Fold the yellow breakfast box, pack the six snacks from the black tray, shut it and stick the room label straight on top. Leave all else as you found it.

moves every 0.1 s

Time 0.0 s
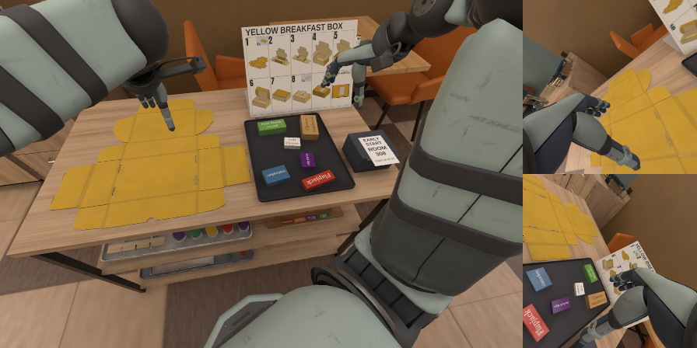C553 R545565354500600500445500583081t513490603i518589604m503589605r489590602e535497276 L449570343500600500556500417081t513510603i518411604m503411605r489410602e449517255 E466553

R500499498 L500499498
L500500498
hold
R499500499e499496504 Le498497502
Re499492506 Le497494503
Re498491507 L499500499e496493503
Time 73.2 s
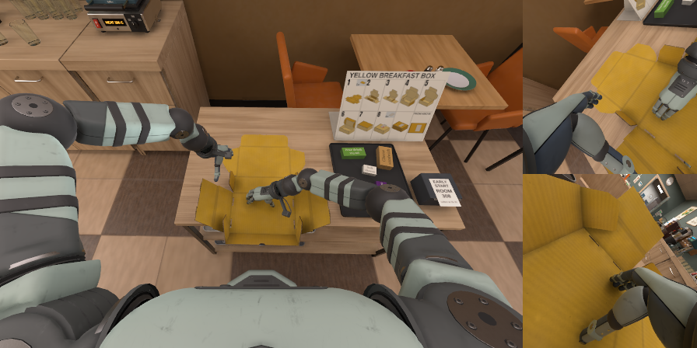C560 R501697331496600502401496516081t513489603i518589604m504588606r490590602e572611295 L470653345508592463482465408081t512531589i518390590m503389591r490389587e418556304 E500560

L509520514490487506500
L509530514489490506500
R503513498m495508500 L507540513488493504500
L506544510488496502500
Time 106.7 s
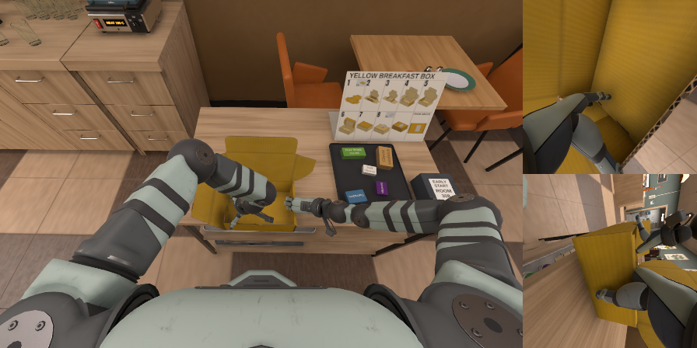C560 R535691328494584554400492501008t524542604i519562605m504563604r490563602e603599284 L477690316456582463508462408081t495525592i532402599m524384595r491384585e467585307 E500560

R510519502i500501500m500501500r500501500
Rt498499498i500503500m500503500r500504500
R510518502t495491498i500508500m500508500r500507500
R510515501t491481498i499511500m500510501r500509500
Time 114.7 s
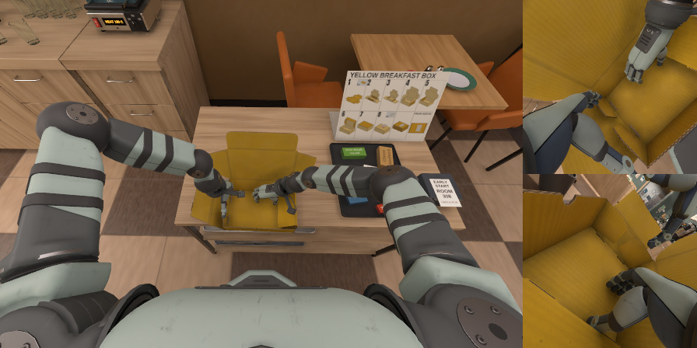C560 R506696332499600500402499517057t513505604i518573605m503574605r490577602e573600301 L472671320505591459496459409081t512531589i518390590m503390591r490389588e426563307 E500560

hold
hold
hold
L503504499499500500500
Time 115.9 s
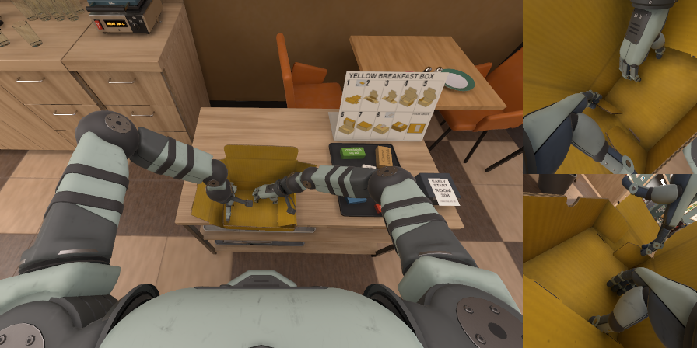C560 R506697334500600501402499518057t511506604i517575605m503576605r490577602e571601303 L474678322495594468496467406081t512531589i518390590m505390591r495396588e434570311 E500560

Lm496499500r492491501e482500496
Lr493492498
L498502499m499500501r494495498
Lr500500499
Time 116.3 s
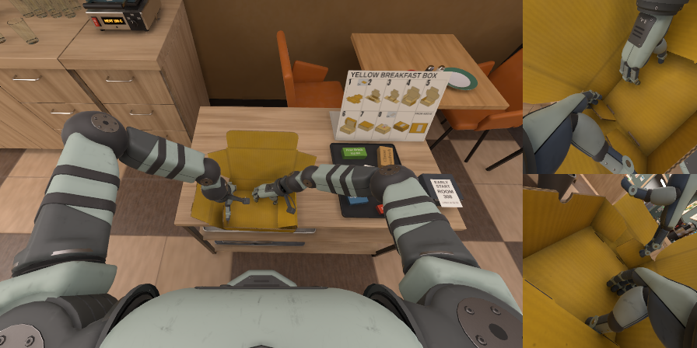C560 R506696332499600500402499518059t514503605i518575605m504574605r490577602e573600300 L474677320502593464497465407081t512531589i518390590m503389591r486386587e431569307 E500560

Lm501501500r503502500
Lr504503501
R502503499 L500500500
hold
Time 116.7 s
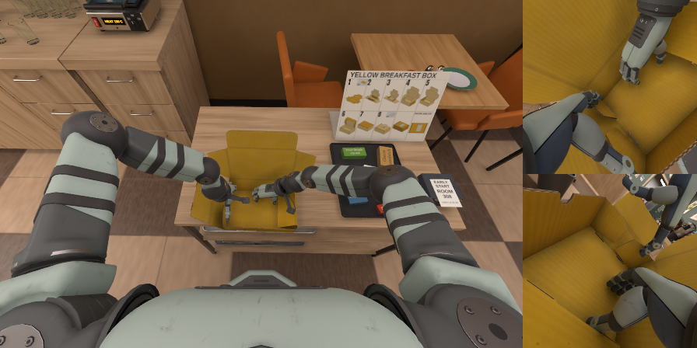C560 R506696332499600501402499518059t514504605i518575605m503575605r490577602e573600300 L474677320502593464496464407081t512531589i518390590m503390591r489389588e430569308 E500560

hold
L500500496500501501500
L499500493500501502500
L499500492501501503500
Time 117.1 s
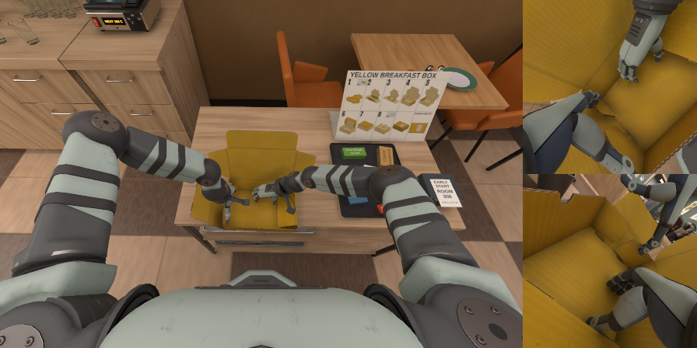C560 R506696332499600501402499518059t514504605i518575605m503575605r490577602e573600300 L474677318500593464496464407081t512531589i518390590m504390591r489389588e431569308 E500560

L499501491501501503500
L499505493503501503500
L500508494506501502500
L500510495508501502500
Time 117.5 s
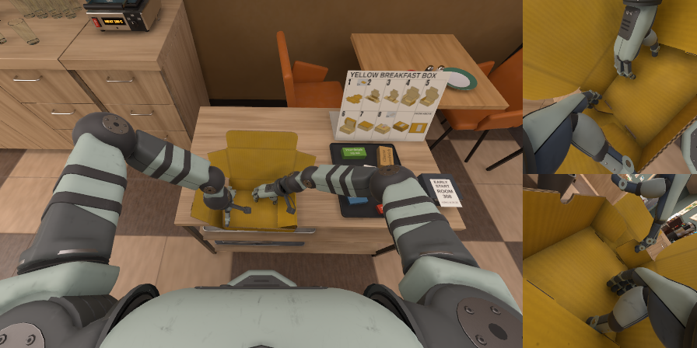C560 R506696332499600501402499518059t514504605i518575605m503575605r490577602e572600300 L474680316496595470496470405081t512531589i518390590m504390591r489389588e433570308 E500560

L500510496508500502500
L500508498508500501500
L499506498508500501500
L499506498508500501500
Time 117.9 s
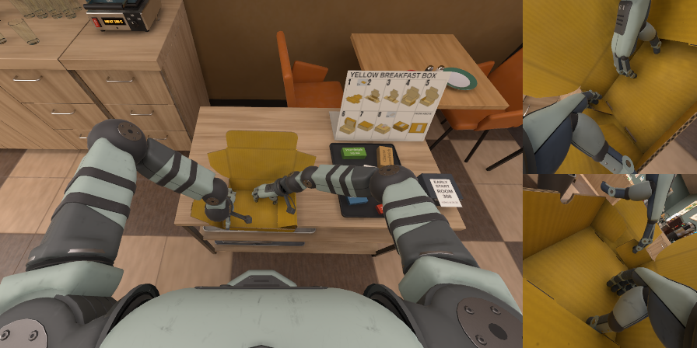C560 R506696332499600501402499518059t514504605i518575605m503575605r490577602e572600300 L473683316494598482497482402081t512531589i518390590m504390591r489389588e436575309 E500560

L500506498508500500500
L501505498508500500500
L500505498508500501500m499500501
Lr501501500
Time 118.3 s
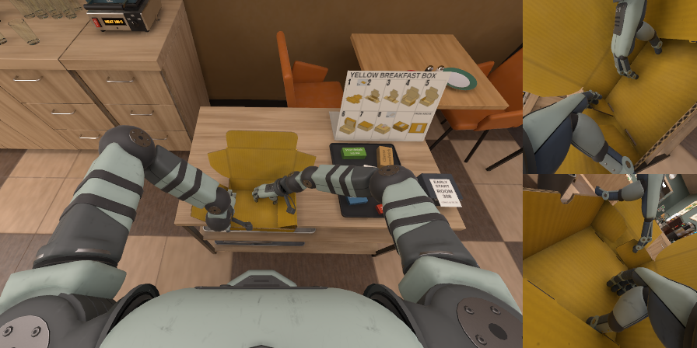C560 R506696333499600501402499518059t513504605i518575605m503575605r490577602e572600300 L474685316494599492496492400081t512532588i518390590m504389591r489389588e438579309 E500560

L500504499502500500500
Lt501499501
L499504500502500500500t502499501
hold
L499504501t502499501m500500499
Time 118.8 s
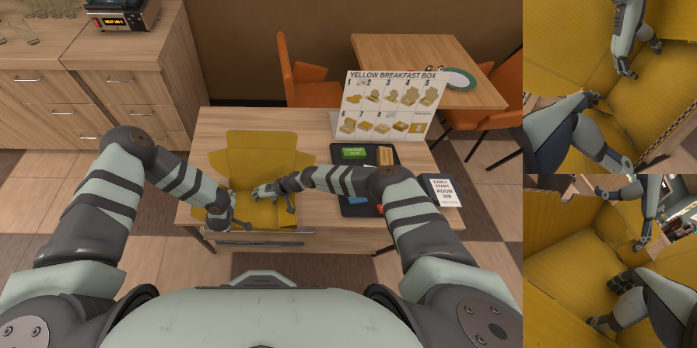C560 R506696333499600501402499518059t513504605i518575605m503575605r490577602e572600301 L474685316494599492496492400081t512531588i518390590m503389591r489390588e438579309 E500560

L499505503499500500500
L500505505497500500500
L500505506496500500500r500499500
L500505506496500501500t501499502
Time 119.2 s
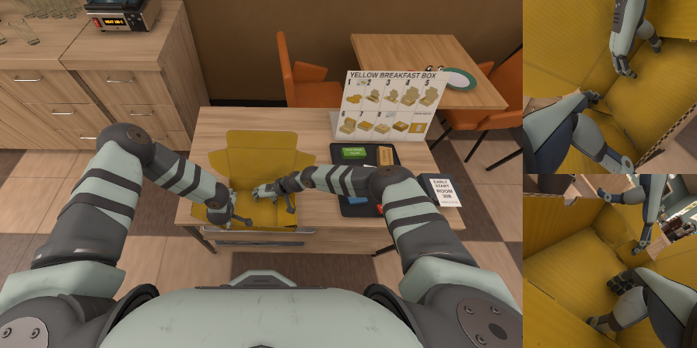C560 R506696333499600501402499518059t513504605i518575605m503575605r490577602e572600301 L474685317493599485496485401081t513532588i518390590m504389590r489389588e438577309 E500560

L500504504497500505500m499501500
L500503502498501509500m499501501
L501503501499502511500
L501503501500502512500m499500501
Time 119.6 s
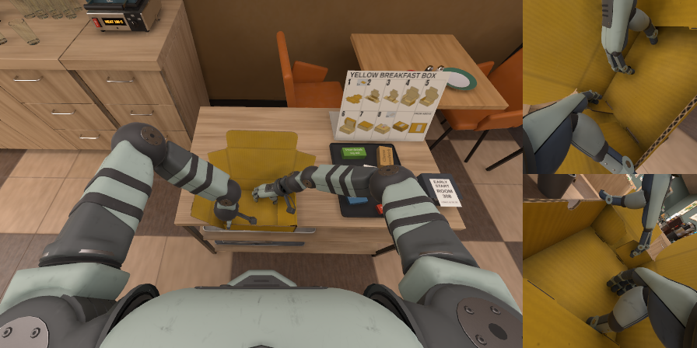C560 R506696333499600501402499518059t513504605i518575605m503575605r490577602e572600301 L473685318482597481496480402081t512531589i518390590m504390591r488389588e444578310 E500560

L500502501500502512500t502499501r502500500
L500502501499502512500
L500503501499502512500r503500500
L500503500499502511500m496501501
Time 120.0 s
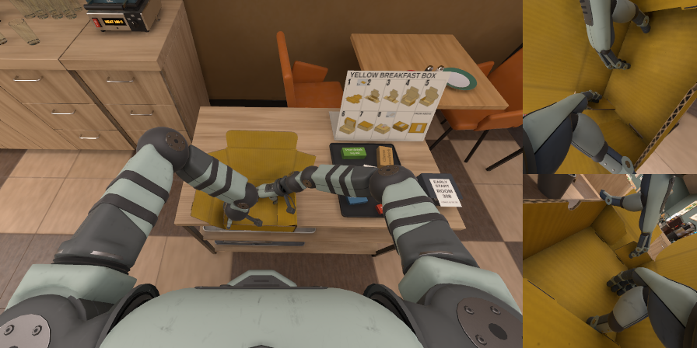C560 R506696333499600501402499518059t513504605i518575605m503575605r490577602e572600301 L473686318464591481496478402081t512531589i518390590m507389590r487390589e455580309 E500560

L499502500499501507500r504499499
Lr505499499
Lt503499500
Lm494502502r506498498
L499502501499499501500t502499501i500503502m494503503r505502501
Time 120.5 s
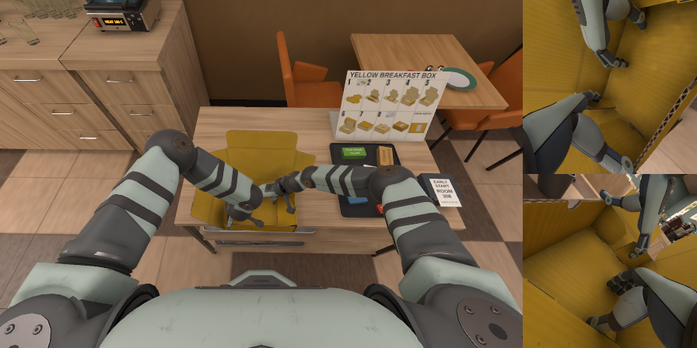C560 R506696333499600501402499518059t513504605i518575605m503575605r490577602e572600301 L473686318460590481495478403081t512531589i518390590m507388590r487390589e458581309 E500560

L499502500498499502500t501500501i500506505m495506505r503505504
L499503499496500502500m496506505r503505504
L499504498495500502500t501500500i499505504r503505504
L498503498495499502500i500505503m496507505r504504503
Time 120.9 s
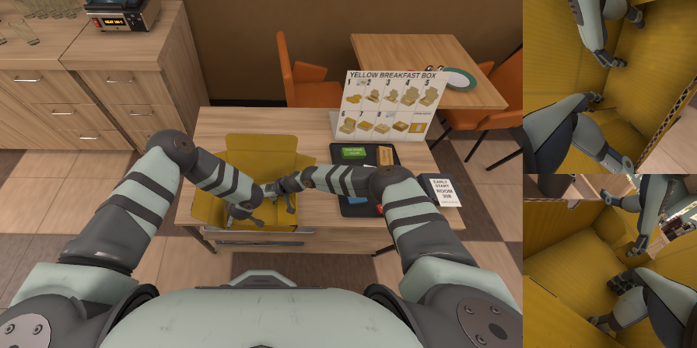C560 R505696333499600501402499518059t513504605i518575605m503575605r490577602e572600301 L473686318459589479495475403081t512531589i518396595m507390592r485396593e458581309 E500560

L498503499494499501500
L499503499494500501500m496507505
Lm496508505
L498503499t500495504i500502501m496505502
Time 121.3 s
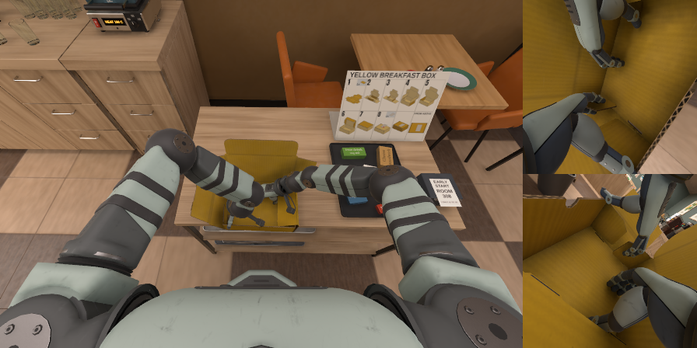C560 R505696333499600501402499518059t513504605i518575605m503575605r490577602e572600301 L473686317458588476495472404081t513531589i518399597m508390594r485400596e458581309 E500560

Lt500482511i499511504m496510503
Lt501472514i499518506m496514504r504500501
L498503499497499501500t501478511i499512504m496512504
Lt502484508i500504502m496511505r504502501
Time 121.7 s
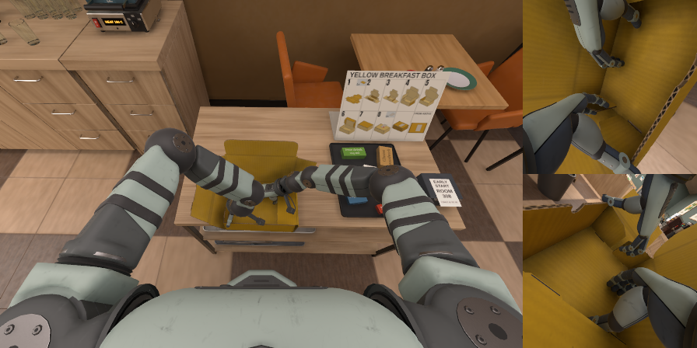C560 R505696333499600501402499518058t513504605i518575605m503575605r490577602e572600301 L473685317458587474496470405081t510521596i517413602m508393594r485401597e458580309 E500560

Lt502491505i500497500m495507504
Lt502497502i500494498m495506503
Lt502502498i500492497m495504502
Lt501501499
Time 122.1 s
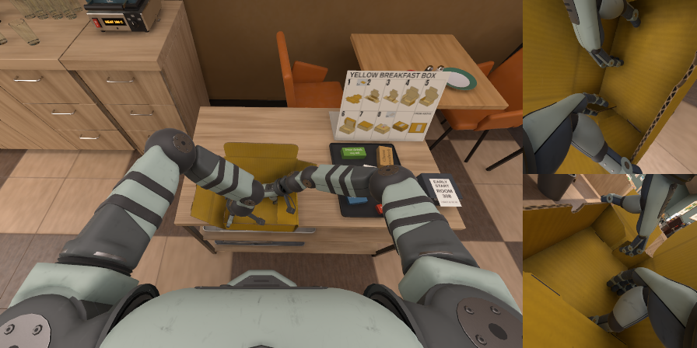C560 R505696333499600501402499518059t513504605i518575605m503575605r490577602e572600301 L473686317458587474496470405081t512520597i518407600m508394594r485404598e458581309 E500560

Lt501501499i500497499
R502501499t499499500m500501500 Lt501499501i500502501m495507504
R501496498 Lt501493504i500505503m495509506r504502502
R500490498r500499500 Lt501492504i500506503
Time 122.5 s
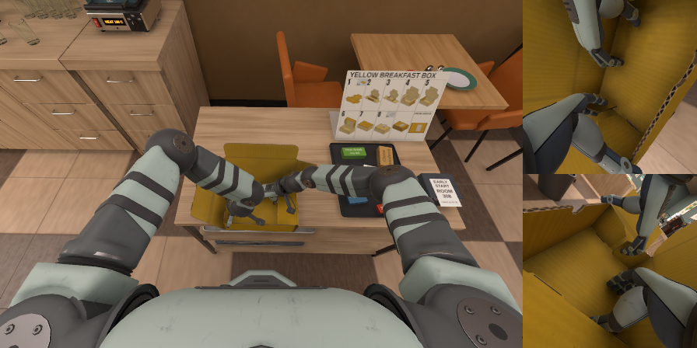C560 R506696332500600500402500518059t513504605i518575605m503576605r490577602e572600301 L473686317458587475496470405081t512521597i518407601m508394595r485405599e458581308 E500560

R498486500 Lm495509505r504502501
R499484500 Lt501495502i500501500m495507503
R500476500 Lt501498501i500497499
R501470500t499497500 Lt501500500i500496499m495506503
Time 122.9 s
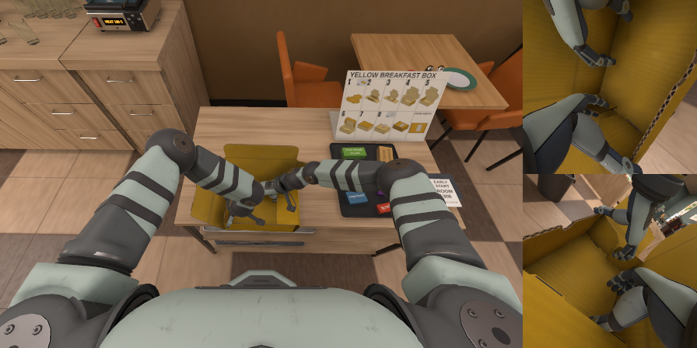C560 R505688332500600501402500518059t513504605i518575605m503576605r490576602e576594302 L473686317458587474496470405081t512520598i518409602m508395596r485407600e458580308 E500560

R501467499 Lt501502499i500496499
R501468499t500499500 Lt501502498
R501469499500500500500t500501500e512484500 Lt501502498i500498499m495505503
R505469498500500501500
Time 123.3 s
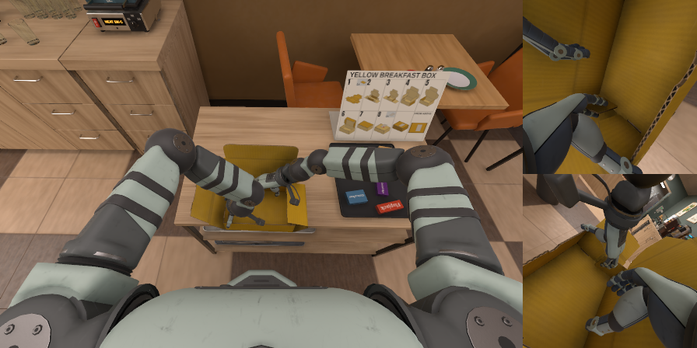C560 R506674332499600501402499518061t512502605i518575605m503576605r490576602e581586303 L473686317458587475496470405081t512522596i518405601m508395596r485408601e458581308 E500560

R513468496500500503500 Lt501502499
R524469493501499506500
R537474491501497510500
R546479489501496512500 Li500499500m495504502
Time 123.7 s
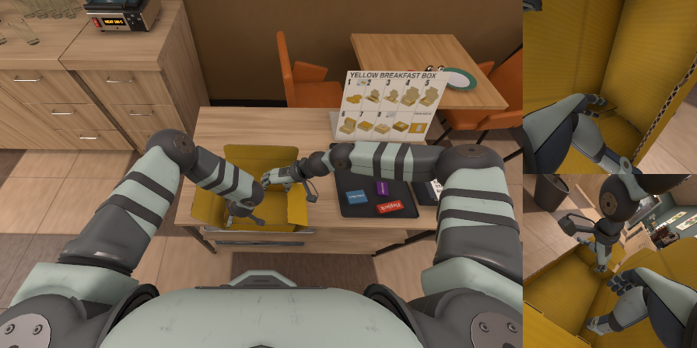C560 R516661329490600502402490516060t512503605i518575605m503576605r490576602e596578296 L473686317458587475496471405081t512524595i518405600m508396597r485408601e458581308 E500560

R549481489502497513500e546496461
R549484490502500513500
R549491493503505513500 Lt501501500
R547499497503510513500
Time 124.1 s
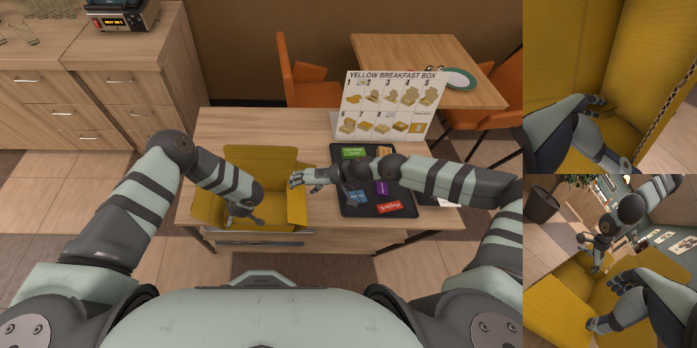C560 R537655326471595507406470516060t512503605i518575605m503576605r490576602e614577278 L473686317458587475496471405081t512524595i518404600m508395597r485408601e457581308 E500560

R544504499502513512500
R535505500502512509500
R518503501501507505500
R504501501
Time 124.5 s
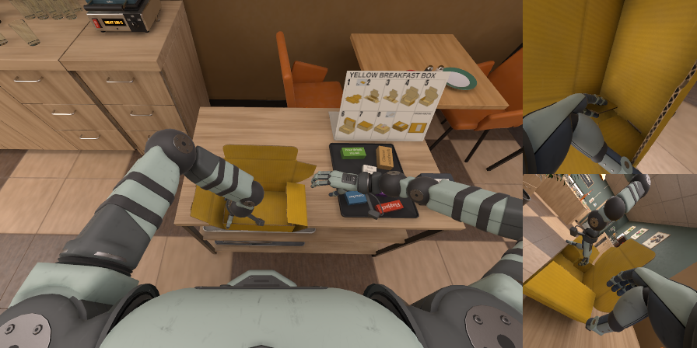C560 R551656326460591514414458529060t512503605i518575605m503576605r490576602e620579267 L472686317458587475496471405081t512525595i518404600m508395597r485408601e457581308 E500560

hold
hold
hold
R501513497503500508500
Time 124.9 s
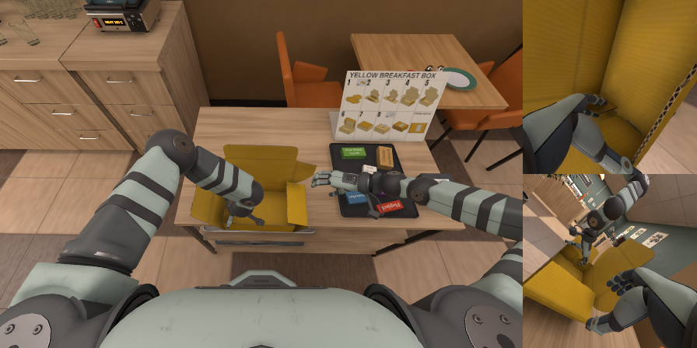C560 R552656326460590514415457529060t512503605i518575605m503576605r490576602e621579267 L473686317458587475496471405081t512525595i518404600m508395597r485408601e457581308 E500560

R502526495505499515500
R503530495506499518500
R501527496506499518500
R498526496506498518500
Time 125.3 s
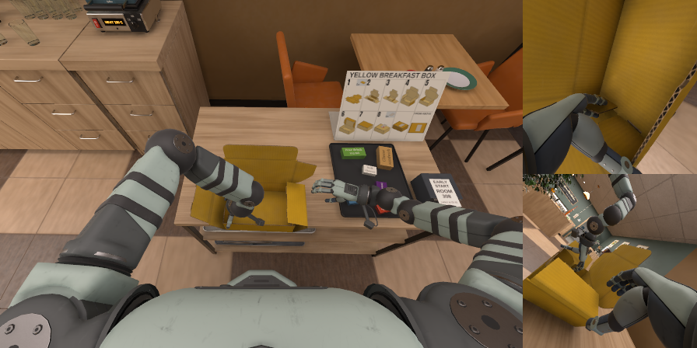C560 R552667325438576520428435524060t512503605i518575605m503576605r490576602e615594268 L473686317458587475496470405081t512525595i518404600m508395597r485408601e457581308 E500560

R494526497506497517500
R487525497505494515500
R480522497504491513500e451552500
R475515498502491509500e459533506
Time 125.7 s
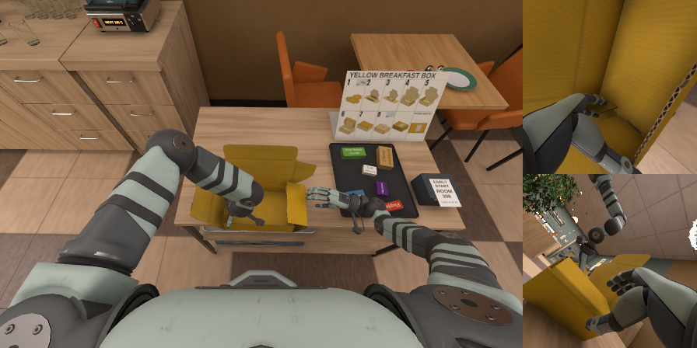C560 R547677324420558518444418512060t512503605i518575605m503576605r490576602e598618268 L472686317458587475496471405081t512525595i518404600m508395597r485408601e457581308 E500560

R475507500501492504500
R477500501500492499500
R477495501500492496500
R478492501500493494500
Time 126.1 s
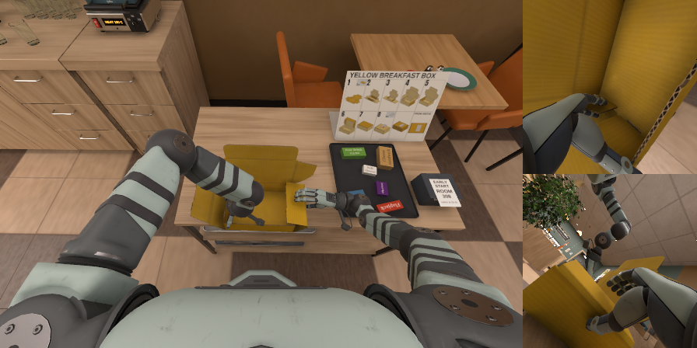C560 R536678323418556509444417505060t512503605i518575605m503576605r490576602e591620273 L473686317458587475496471405081t512525595i518404600m508395597r485408601e458581308 E500560

R478492501499495492500
R481497500499497488500
R486503500499499485500
R489504500499500483500
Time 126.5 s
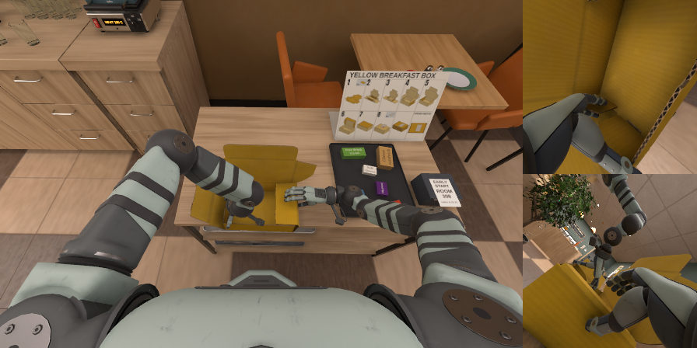C560 R529678324428570504431428503061t512502605i518575605m503576605r490576602e595609281 L473686317458587475496471405081t512525595i518404600m508395597r485408601e457581308 E500560

R491503500499500482500
R492503500499500481500t500503500
R493503500499500481500
R493504499499500481500t501503500
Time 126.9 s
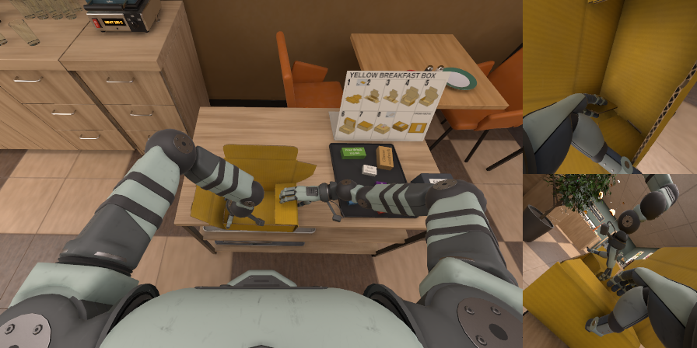C560 R527680324451587503413450504061t512502604i518575605m503576605r490576602e597595290 L473686317458587475496471405081t512525595i518404600m508395597r485408601e457581308 E500560

R493505499499500481500
R494506500499500481500t501503500
R494506500499500481500
R494506500499500481500t500503500
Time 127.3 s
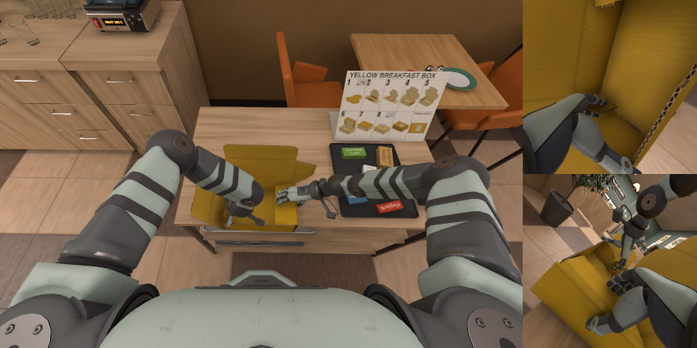C560 R526683324477597502403477505060t513503604i518575605m503576605r490576602e592585298 L473686317458587475496471405081t512525595i518404600m508395597r485408601e458581308 E500560

R495507500499500482500e482488513
R496504500500500489500
R498501499500500496500
R499500499
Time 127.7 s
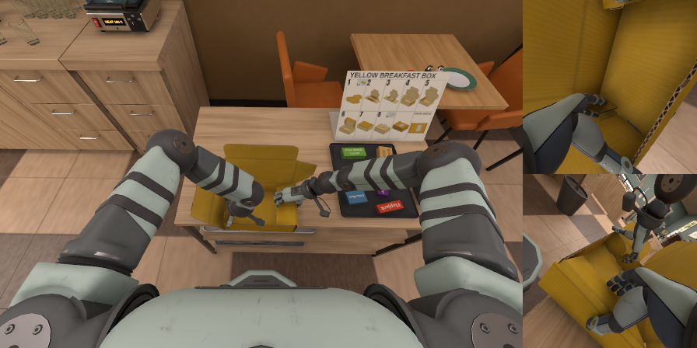C560 R526685324495600501400494505060t513504604i518575605m503576605r490576602e587581301 L473686317458587475496471405081t512525595i518404600m508395597r485408601e458581308 E500560

hold
hold
Rt500501501m500499500
R498500499
R497501499
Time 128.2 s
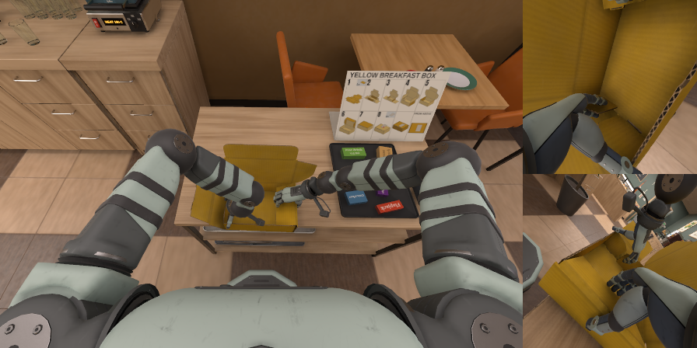C560 R526685323495600501400494505060t512503605i518575605m503576605r490576602e587581301 L473686317458587475496471405081t512525595i518404600m508395597r485408601e458581308 E500560

hold
Rt501502500i500499500r500499500
Rt501509500i500495500m500497500r500495500
Rt501518499i500490500m500495499r500494500
R500500500t502531496i500483499m500491499
